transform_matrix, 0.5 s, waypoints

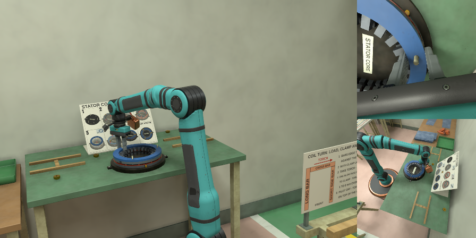R 678 82 65, -1 -1 -100, 93 36 -2, 30. Base. Camera -961 764 641, 82 -52 -24, -55 -84 -5
matrix: -0.358 0.934 -0.013 0.678 0.934 0.357 -0.013 0.082 -0.008 -0.016 -1.000 0.065; gripper: 0.030
base: 0.000 0.000 0.000

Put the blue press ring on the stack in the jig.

matrix: -0.358 0.934 -0.014 0.677 0.934 0.357 -0.013 0.082 -0.008 -0.018 -1.000 0.068; gripper: 0.046
